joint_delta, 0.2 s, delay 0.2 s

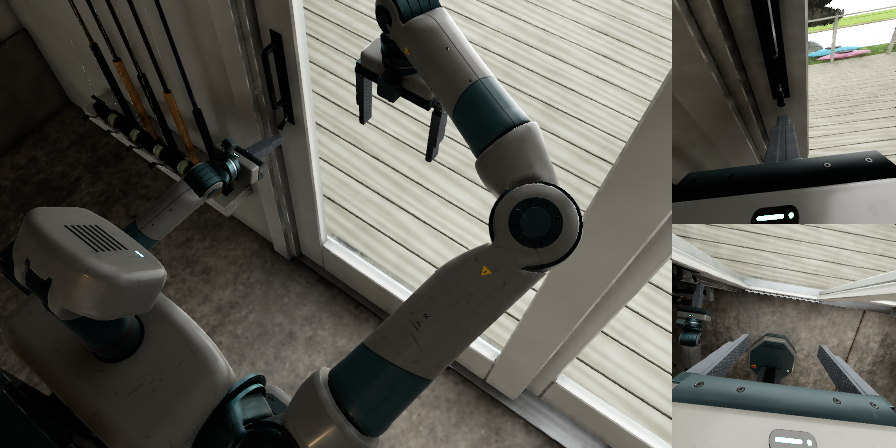R joints 115 18 -88 84 -67 102 -111, 599 -51 1216, 0 0 -100, 0 -100 0, 128. L joints 2 27 -5 108 8 -37 21, 687 375 801, 94 0 -34, 0 -100 0, 0. Torso joints 699. Camera 37 -401 2007, 38 35 -85, 62 -78 -4

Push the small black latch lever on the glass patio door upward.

R500501500501500500500500 L531507494503512470499500
